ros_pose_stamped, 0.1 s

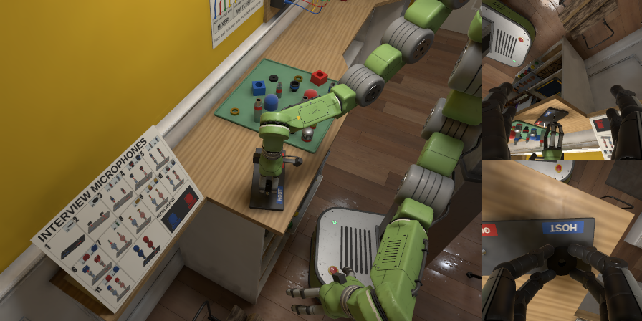R 474 166 65, 0 0 -100, -8 100 0, 17, tips 18 -17 146, 18 16 146, -18 18 145, -18 -16 145. L 304 503 143, 26 -43 -87, 85 52 0, 126, tips 18 74 147, 18 -74 147, -18 -74 147, -18 74 147. Base. Camera 435 830 946, 12 -64 -76, -98 -20 0
right_pose: {position: {x: 0.4736, y: 0.1663, z: 0.0652}, orientation: {x: -0.041, y: 0.999, z: -0.001, w: 0.000}}
right_gripper: {position: 0.0174}
right_thumb: {thumb_x: 0.0185, thumb_y: -0.0172, thumb_z: 0.1455}
right_index: {index_x: 0.0184, index_y: 0.0162, index_z: 0.1455}
right_middle: {middle_x: -0.0184, middle_y: 0.0178, middle_z: 0.1455}
right_ring: {ring_x: -0.0184, ring_y: -0.0161, ring_z: 0.1454}
left_pose: {position: {x: 0.3038, y: 0.5025, z: 0.1429}, orientation: {x: 0.471, y: 0.843, z: -0.126, w: 0.227}}
left_gripper: {position: 0.1261}
left_thumb: {thumb_x: 0.0184, thumb_y: 0.0740, thumb_z: 0.1466}
left_index: {index_x: 0.0184, index_y: -0.0741, index_z: 0.1465}
left_middle: {middle_x: -0.0184, middle_y: -0.0741, middle_z: 0.1465}
left_ring: {ring_x: -0.0184, ring_y: 0.0741, ring_z: 0.1465}
base: {forward: 0.0000, left: 0.0000, turn_left: 0.000}

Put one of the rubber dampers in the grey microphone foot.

right_pose: {position: {x: 0.4734, y: 0.1681, z: 0.0623}, orientation: {x: -0.041, y: 0.999, z: -0.001, w: 0.000}}
right_gripper: {position: 0.0028}
right_thumb: {thumb_x: 0.0172, thumb_y: -0.0051, thumb_z: 0.1405}
right_index: {index_x: 0.0204, index_y: 0.0022, index_z: 0.1395}
right_middle: {middle_x: -0.0164, middle_y: -0.0002, middle_z: 0.1385}
right_ring: {ring_x: -0.0164, ring_y: -0.0023, ring_z: 0.1402}
left_pose: {position: {x: 0.3039, y: 0.5027, z: 0.1428}, orientation: {x: 0.471, y: 0.843, z: -0.125, w: 0.227}}
base: {forward: 0.0001, left: 0.0001, turn_left: 0.000}
